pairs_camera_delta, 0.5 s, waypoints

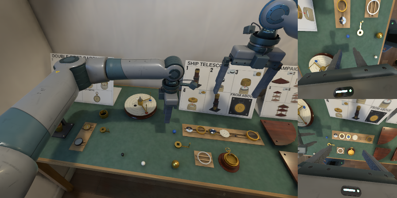R 325 -27 518, 0 74 67, 99 11 -13, 128. L 84 83 660, 0 74 67, 0 67 -74, 46. Base. Head 10 42. Camera 633, 0 -74 -67

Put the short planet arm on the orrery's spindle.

R: position x=+0 y=+0 z=+0 | L: position x=+57 y=+79 z=-35 rotation rx=-0.3 ry=+8.4 rz=+7.2 | base forward=+0 left=+0 turn_left=+0.0 | head pan=-0.1 tilt=+0.0
